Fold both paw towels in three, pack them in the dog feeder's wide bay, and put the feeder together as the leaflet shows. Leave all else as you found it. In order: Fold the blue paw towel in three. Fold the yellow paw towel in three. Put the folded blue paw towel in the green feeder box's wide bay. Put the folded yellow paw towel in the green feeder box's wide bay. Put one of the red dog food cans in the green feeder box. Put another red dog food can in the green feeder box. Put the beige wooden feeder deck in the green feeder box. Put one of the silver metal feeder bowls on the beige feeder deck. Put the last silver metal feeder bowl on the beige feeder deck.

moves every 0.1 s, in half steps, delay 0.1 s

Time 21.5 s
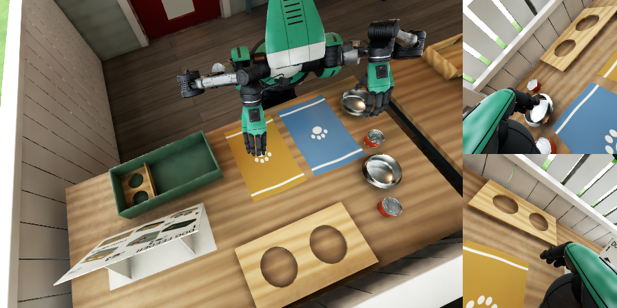C564 R504676350500600500508500400096t515488623i521606624m504606625r487607622l472604602e440671414 L596671379499600500492500600096t515512623i521394624m504394625r487393622l472396602e655671440

hold
R500492504 L500492502e498502492
R500474506498500500500e504494494 L500476506498500500500e494498482
R500456508e506482494 L498458508e492486480
R500444506498500500500e508466498 L498446508498500500500e488472484
R500438506e510456502 L500440506e484466486
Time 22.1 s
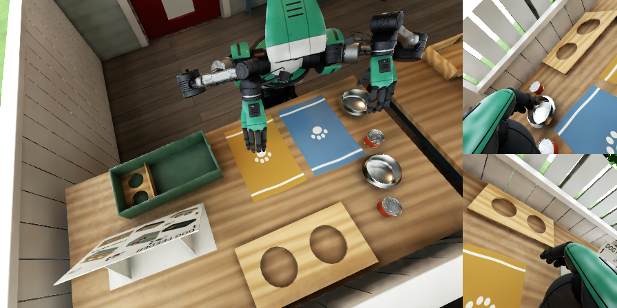C564 R504667351500600499508499400096t515488623i521606624m504606625r487607622l472604602e442667413 L596662380499600498492502600096t515512623i521394624m504394625r487393622l472396602e653668437

R500446502e510454504 L500444502e484466488
R500452498e508454508 L500452498e486466494
R500458496e506458508 L500458498e488466498
R500462498e506458508 L500460498e488468498
R500462496e506458508 L500462496e488470496
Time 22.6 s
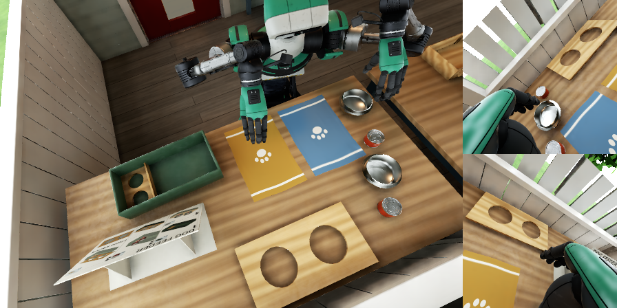C564 R504653351500600499508499400096t515488623i521606624m504606625r487607622l472604602e444654415 L596649381499600498492501600096t515512623i521394624m504394625r487393622l472396602e649659435

R500470496502500500500e504462508 L500470496e488476496
R500486494e502474506 L500484494502500498500e490488496
R500500494e500492502 L500498494
R500506496e500504498
hold
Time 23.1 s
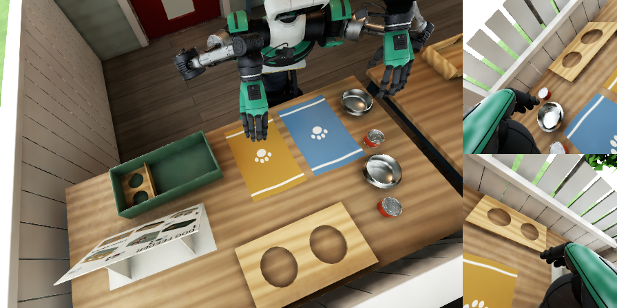C564 R504650351500600500509500400096t515488623i521606624m504606625r487607622l472604602e445649417 L596645379500600500492500600096t515512623i521394624m504394625r487393622l472396602e647656434

hold
hold
hold
Lr500504501
Li501500500m501500500r500524499l501512505
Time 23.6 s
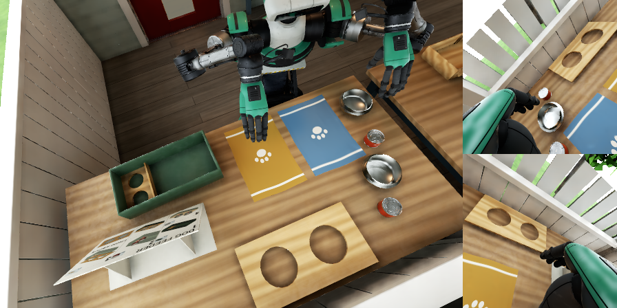C564 R504650350500600500508500400096t515488623i521606624m504606625r487607622l472604602e445649416 L596645379500600499492501600096t515512623i521394624m504394625r487394622l472396602e647656434

L500500500i502500500m502500500r501558481l504543504
Lr502560455l507563481
Li502500500r503539449l506551456
Ll503524456
Lr501501488l500502475
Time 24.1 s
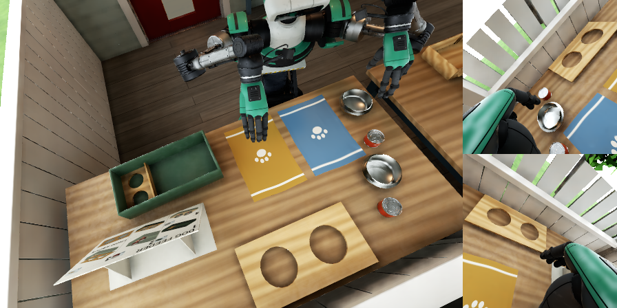C564 R504650350500600500508500400096t515488623i521606624m504606625r487607622l472604602e445649416 L596645379500600499492501600096t515512623i524395624m506394625r490460572l479463569e647656434

Ll500499494
Lr500500496l500499497
Rr500497501
Ri501500500m501500500r500476499l501488505
Ri502500500m502500500r501442481l505457504
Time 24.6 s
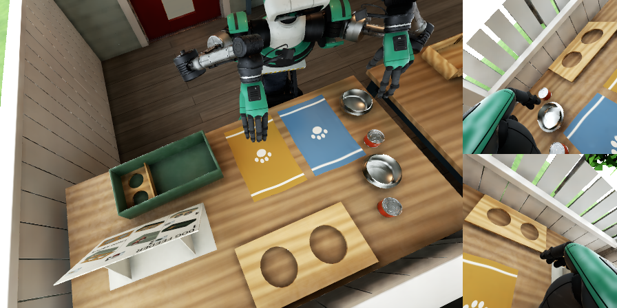C564 R504650350500600500508500400096t515488623i521606624m504606625r487600623l472602603e445649416 L596645379500600499492501600096t515512623i524395624m506394625r490460566l478461560e647656434

Rr502439455l507437481
Ri502500500r502461450l505449456
Rl503476457
Rr501499488
Rl500501491
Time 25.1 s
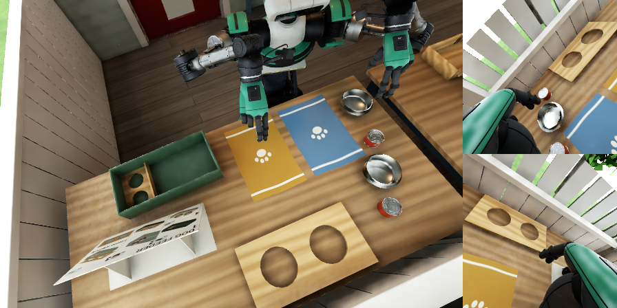C564 R504650350500600500508500400096t515488623i524605624m506606625r489540571l479538564e445649416 L596645379500600499492501600096t515512623i524395624m506394625r490460566l478461560e647656434

R504504500i500498501r501500495l500501496 L498504498t500499500i500502501
R510520500500504498500t500505501i500496501m500497500 L494520486500504502500t500495501i500504501m500503500l501500499e508506506
R518536500500508498500t500503501 L493538474500508504500t500497501e516508514
R522544501500508496500t500509502i500495501m500494500l501500499 L493548466500508504500t500492502i500503501e516504516
R524544503500508496500t500501500i500499500m500499500 L491550464500508504500t500498501e512512510
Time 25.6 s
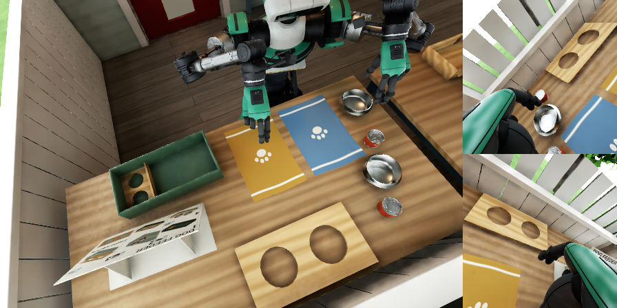C564 R507657350501600500504500400095t515492624i524601626m506603625r490540566l478539560e445652416 L595652374498600500496500600096t515508624i524399625m506396625r490460566l479461559e650657437

R522546503500510496500t500503500i500498500m500496500 L489552464500510502500t500497500i500503500m500505500e506520502
R522548501502510498500t500509502i500495501m500495501r500501499 L489552462500510502500t500492502i500505501r500499499
R522546501500508498500t500501500i500501500m501500500r500501500 L489552462500508504500t500501499i500498499m500501500r500499500
R522548501500508496500t500504500i500497500m501496500 L489554464500508504500t500498499i500501499m500504500
R522546501500508496500t500499498m500496499 L489552464500508504500t500501499i500502499m500505500r500500501
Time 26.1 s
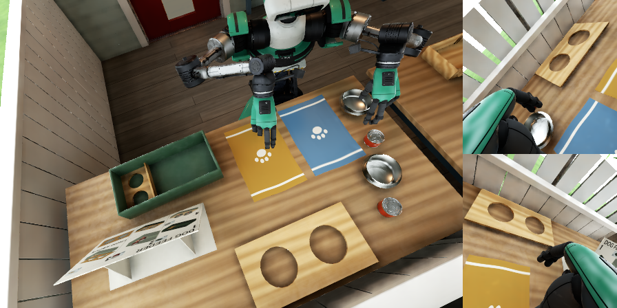C564 R513670350504600500496500400086t515498625i524598626m507599626r491541565l479539559e445657414 L592666364495600501504500600088t515503625i524401626m506400625r490459566l479461559e650664436

R524546501500508496500t500502499i500494499 L489552462498510504500t500497500i500507500
R524546503500510496500t500503500i500497500m500495500 L491552462498510504500t500496500m500505500
R524546503500510498500t500506500i500497499m500495500 L491552464500508502500i500505500m500505500
R524546501500508498500t500506500i500495500m500495500 L489552464500508502500t500497500i500504500m501505500
R522546501498508496500i500496500m500495500 L489552464500508504500t500496500i500504500m501505500
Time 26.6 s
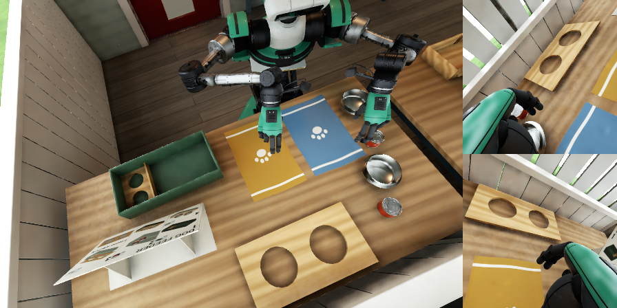C564 R520682351507600500488500401072t515504624i524591625m506591625r491541566l479539559e447661412 L589680354493600501512500599074t515499625i524409625m506409625r490460566l479461559e648670433

R522546501498510496500t500504500i500494500m500495500 L489552462500508504500i500505500m500505500e492518492
R522546501500510496500t500508500 L489552462500510502500t500493500m500505500
R524546501500508498500t500501500i500499500m500499500 L489552464500510502500t500497500i500504500m500505500
R524548503500508498500t500504500i500496500m500495500 L489550464498508504500t500494500i500505500m500505500
R522546503498508496500t500504500i500495500 L489550464498508504500t500497500i500505500m500505500
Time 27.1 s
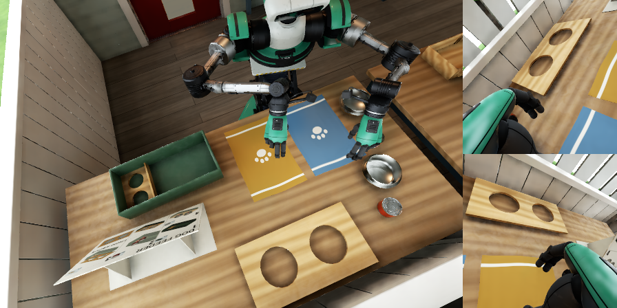C564 R526695351509600498479500402061t515509624i524586625m506586625r491541566l479539559e450666410 L586695344490599502521500598061t515492625i524416625m506417625r490460566l479461559e645676430

R522546501498508496500m500495500 L491550464500508504500t500493500i500505500m500505500
R522544501500508496500t500504500i500495500m500495500 L491548466500508504500t500497500i500505500m500504500
R518538500500508498500t500505500i500497500m500497500 L493538472500506502500t500497500m500503500
R510520502t501516498i499492500m500493499r499500498l500501498 L494520486t500497500
Rt500501500i500498500m500498500r499500500l500500501 Lt500495500i500502500m500503500r500500499
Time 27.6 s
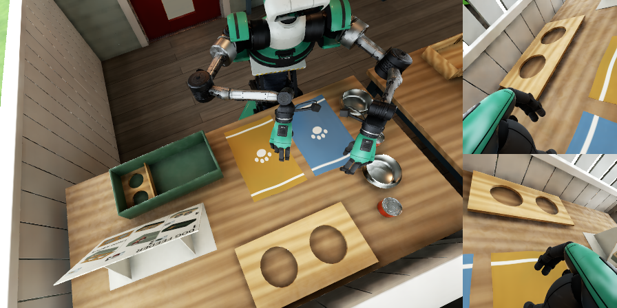C564 R531705351512599497473500404044t515519624i523578625m506578625r490541565l479539559e453670408 L584706336488599504527499596049t515487625i524422625m506422625r490460566l479461559e640680427

Rl500500501 L500498502498500500500t499500500i500501500m500501500r499500500
L500498502t500499500m500499500
Rr500500501 Lm500499500
Lm500499500
L500496500
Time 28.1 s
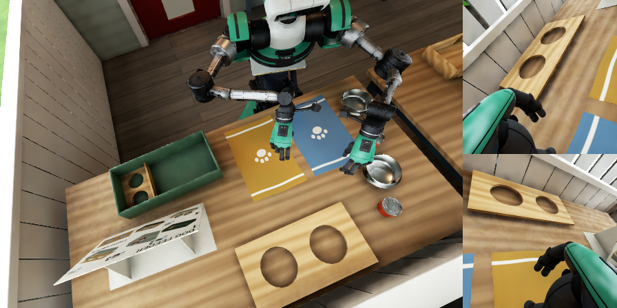C564 R531705351512599497473500404046t515516624i524577625m506577625r490540566l479539560e453670408 L584706336488599503527500596046t515484625i524423625m506423625r490460566l479461559e640680427

hold
hold
hold
B500499501
B498494507
B494487517
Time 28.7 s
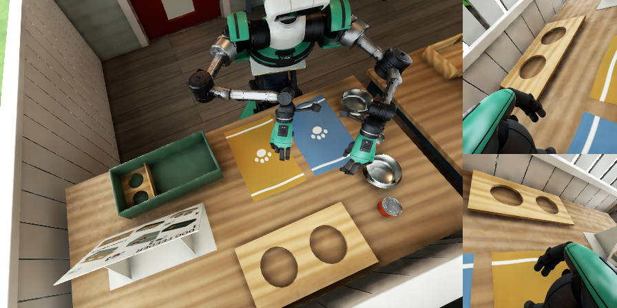C564 R531705351511599497474500403046t515516624i524577625m506577625r490540566l479539560e453670408 L584705336488599503526500597046t515484625i524423625m506423625r490460566l479461559e640680428

B491478529
B489470539
B486463547
L496500500 B484457555
B483451562
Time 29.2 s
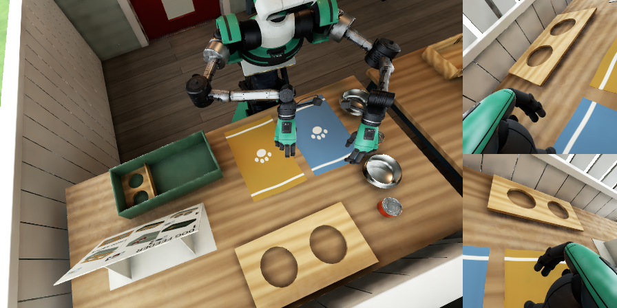C564 R536705356512599499489500401046t515516624i524577625m506577625r490540566l479539560e450670400 L591705349488599501511500599046t515484625i524423625m506423625r490460566l479461559e632680448

B482448567
B481446569
B481445569
B481446569
B482449566
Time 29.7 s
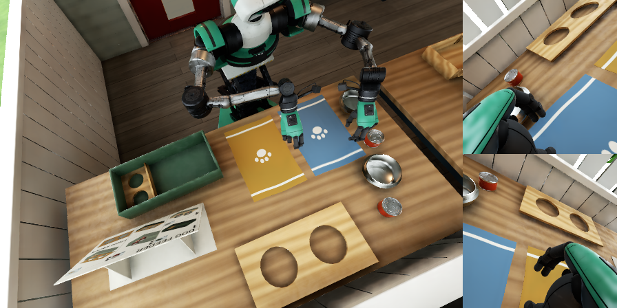C564 R543705366512599502514500401046t515516624i524577625m506577625r490540566l479539560e449670386 L597705373488599498486500599046t515484625i524423625m506423625r490460566l479461559e612680479

B483452561
B485457554
B487464546
B489472537
B491480527
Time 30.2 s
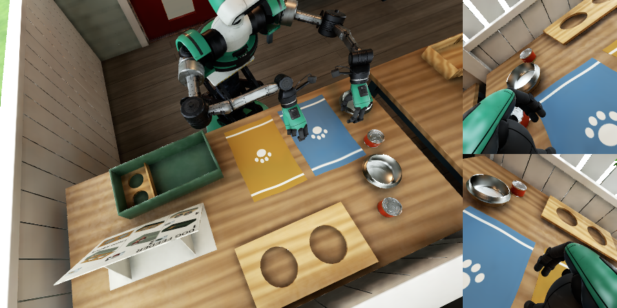C564 R546705373512599504533500405046t515516624i524577625m506577625r490540566l479539560e450670376 L597705391489599496467500594046t515484625i524423625m506423625r490460566l479461559e593680498

B495488515
hold
hold
hold
hold
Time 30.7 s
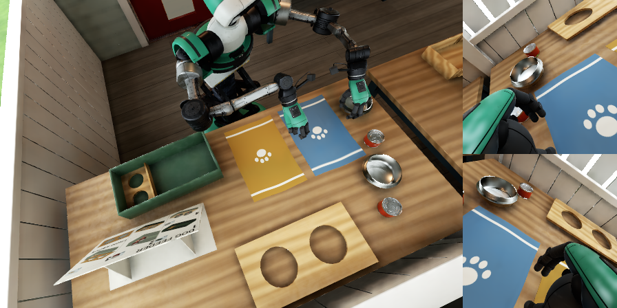C564 R546705374511599504535500406046t515516624i524577625m506577625r490540566l479539560e450670375 L598706393488599495465500594046t515484625i524423625m506423625r490460566l479461559e590680500

R498498500
hold
hold
hold
hold
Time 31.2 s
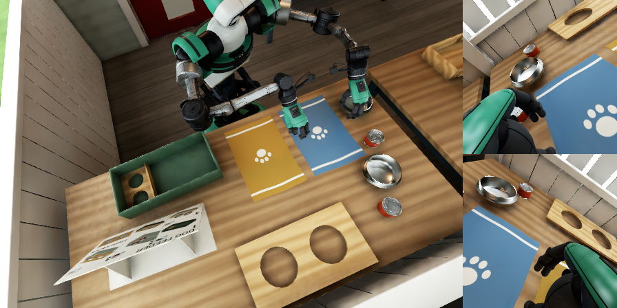C564 R546705374511599504535500406046t515516624i524577625m506577625r490540566l479539560e450670375 L598705393489599495465500594046t515484625i524423625m506423625r490460566l479461559e590680500

hold
R510514486 L504512484
R521530468498500500500 L509528466498500500500
R533546453498500498500 L515544446498500498500
R539554445496500498500 L519552436498500498500
R541560443496500498500 L518558434496500498500
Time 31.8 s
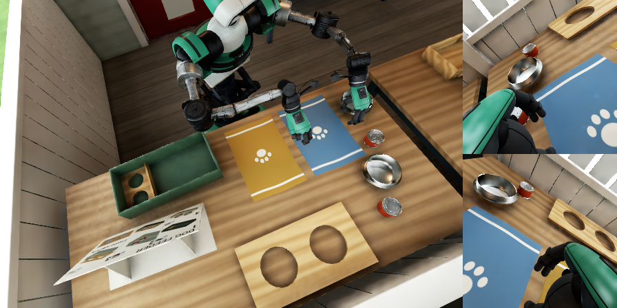C564 R552712367512599503535499406046t515516624i524577625m506577625r490540566l479539560e453673376 L600712385489599495465501594046t515484625i524423625m506423625r490460566l479461559e586683491

R537562447496500498500 L517560438
R525564463 L513562458
R512562482 L506560480498500498500
R504550496 L502548496
R502532500 L500534500
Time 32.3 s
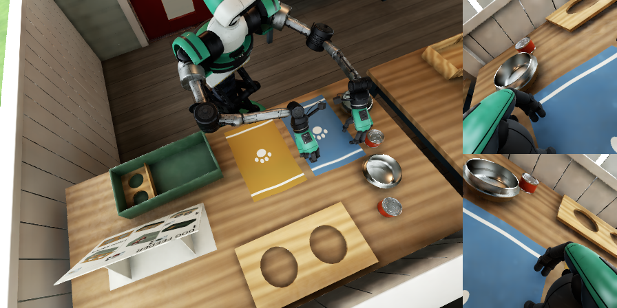C564 R558729357512599502535497406046t515516624i524577625m506577625r490540566l479539560e458679377 L603728374489599493465502594046t515484625i524423625m506423625r490460566l479461559e581687482

R500526500
R500526498 L500524498
Lt501501500
hold
R500524498t501502501i500498500m500498501 L504522498t501498500i500502500m500503500
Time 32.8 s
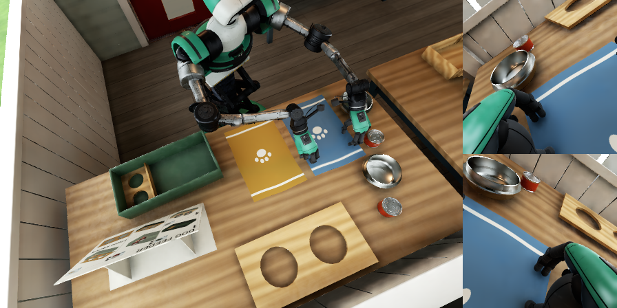C564 R558729357513599502535497407045t515517624i524577625m506577625r490540566l479539560e458680377 L603729374490599493465503594045t514483624i524423625m506423625r490460566l479461559e580688482

R500518498t501508500i500496500m500496500r500500499l500500499 L504516498t502492499i500504499m500504499r500500499
R500512498t501518497i499491499m500492498r500500497l500500497 L504510498t502483497i499509498m500508498r500500497l500500498
R502510496t502527493i499487497m500487496l501500497 Lt503473494i499512498m499512497
R502510496500500500500t502525494i499488498m500488497r500500497 L502508498t502477494i499511498m499511497r500500497l501500497
Rt501516495i499491498m500491498r500500497l501501497 Lt501484496i499509499m500509499r500500497
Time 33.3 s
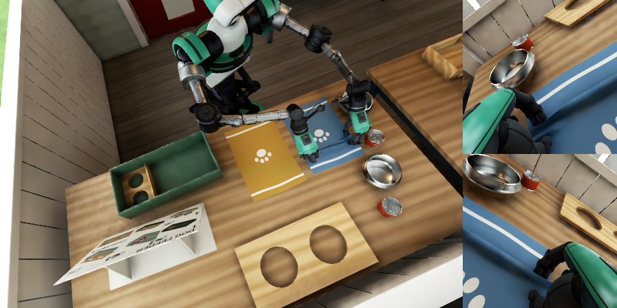C564 R559730357512599502535497407009t517540619i523564623m506565621r490540563l479539557e458680377 L603729373490599493465503594010t516461619i523436623m506435622r490460563l479461557e580688482

Rt500505499i500494499m500495500 Lt500494499i500506499m500506500l501499498
Rt499497502i500498500m500498501r500500497 Lt500502502i500502500m500502501r500500497l500499498
Rt499493504i501500501m500501502r500501497l500500498 Lt499506504i501500501m500500502l500500498
Rt499493503m500502502r500500498 Lt499507504l500500498
Rt499492503i501503502m500503503r500500501l501500500 Lt499507503i501498501m500498502r500499500l501500500
